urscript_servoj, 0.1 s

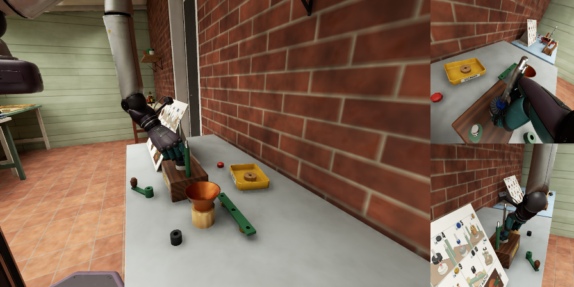R joints 35 69 6 109 40 -45 26, 440 -283 100, 37 -3 -93, -6 -100 0, 26, tips 15 18 124, 14 74 125, 7 45 63, -10 43 56, -22 42 51. Torso joints 917. Base. Camera 98 -793 348, 67 68 -31, 71 -71 -2
servoj([0.6137, 1.2129, 0.1115, 1.9061, 0.7021, -0.7837, 0.4471])
rq_move(185)
set_thumb([0.015, 0.018, 0.124])
set_index([0.014, 0.074, 0.125])
set_middle([0.007, 0.045, 0.063])
set_ring([-0.010, 0.043, 0.056])
set_little([-0.022, 0.042, 0.051])
set_torso([0.917])
set_base([0.000, 0.000, 0.0000])

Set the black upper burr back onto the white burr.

servoj([0.6130, 1.2113, 0.1113, 1.9069, 0.7036, -0.7827, 0.4457])
rq_move(182)
set_thumb([0.015, 0.016, 0.124])
set_index([0.015, 0.076, 0.125])
set_middle([0.007, 0.044, 0.064])
set_little([-0.021, 0.042, 0.051])
